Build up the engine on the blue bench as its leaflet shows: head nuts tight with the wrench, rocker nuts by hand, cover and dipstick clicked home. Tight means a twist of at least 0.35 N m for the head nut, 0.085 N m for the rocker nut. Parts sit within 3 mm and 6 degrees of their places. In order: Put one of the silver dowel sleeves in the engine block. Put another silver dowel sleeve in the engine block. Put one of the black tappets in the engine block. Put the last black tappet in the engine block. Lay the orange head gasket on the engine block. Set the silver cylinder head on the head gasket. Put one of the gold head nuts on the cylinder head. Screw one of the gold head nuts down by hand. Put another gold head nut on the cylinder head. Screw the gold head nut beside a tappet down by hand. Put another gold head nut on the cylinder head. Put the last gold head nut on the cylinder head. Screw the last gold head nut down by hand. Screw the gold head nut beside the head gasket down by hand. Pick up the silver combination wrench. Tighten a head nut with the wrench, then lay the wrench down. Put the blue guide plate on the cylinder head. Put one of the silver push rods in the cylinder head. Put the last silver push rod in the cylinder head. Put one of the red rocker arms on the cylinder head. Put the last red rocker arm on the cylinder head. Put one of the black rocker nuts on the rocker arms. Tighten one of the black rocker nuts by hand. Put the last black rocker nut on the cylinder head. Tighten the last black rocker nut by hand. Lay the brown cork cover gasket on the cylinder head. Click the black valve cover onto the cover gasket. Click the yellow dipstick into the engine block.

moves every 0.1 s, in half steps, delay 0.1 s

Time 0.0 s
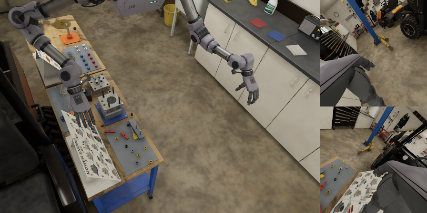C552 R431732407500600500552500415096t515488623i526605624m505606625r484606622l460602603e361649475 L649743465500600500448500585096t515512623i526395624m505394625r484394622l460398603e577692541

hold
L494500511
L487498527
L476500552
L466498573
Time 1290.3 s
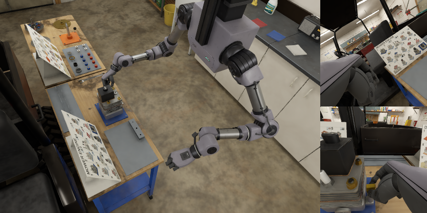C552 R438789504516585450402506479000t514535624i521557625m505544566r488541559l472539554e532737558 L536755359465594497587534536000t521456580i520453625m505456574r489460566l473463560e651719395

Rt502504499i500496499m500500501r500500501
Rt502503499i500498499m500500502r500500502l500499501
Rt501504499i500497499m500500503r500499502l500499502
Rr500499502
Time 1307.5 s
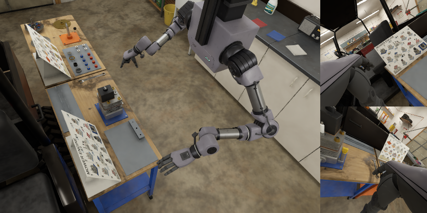C552 R468773548500600500400500497068t515489623i526602626m505543574r489540565l473538559e555711601 L535755359465594497587534536096t515512623i526395624m505394625r484393621l460398603e651719395

hold
hold
hold
hold
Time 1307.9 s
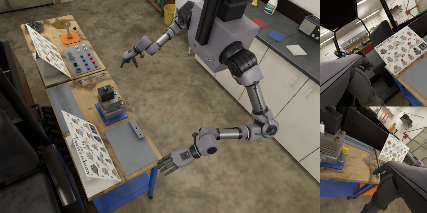C552 R468773548500600500400500497068t515489623i526602626m505543574r489540565l473538559e555711601 L535755359465594497587534536096t515512623i526395624m505394625r484393621l461399604e651719395

hold
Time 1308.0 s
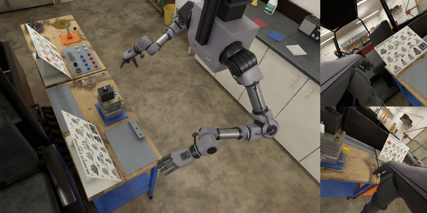C552 R468773548500600500400500497068t515489623i526602626m505543574r489540565l473538559e555711601 L535755359465594497587534536096t515512623i526395624m505394625r484393621l461399604e651719395

hold
hold
hold
hold
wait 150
done
